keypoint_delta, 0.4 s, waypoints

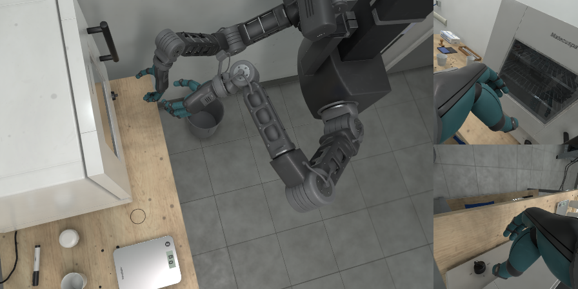R -142 1165 534, -77 63 0, 47 58 -67, 60, tips 15 10 124, 21 84 126, 4 84 125, -12 85 122. L -34 936 408, -75 56 37, 43 -1 90, 52, tips 15 -13 124, 21 -80 125, 4 -81 125, -12 -81 121. Base. Camera 2235, 10 96 26, 99 -10 0

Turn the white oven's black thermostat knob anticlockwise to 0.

R485587528473435473454425444t500500500m500500500r500500500 L433475573500498504498498506t500500500i500500500r500500500 B500500500
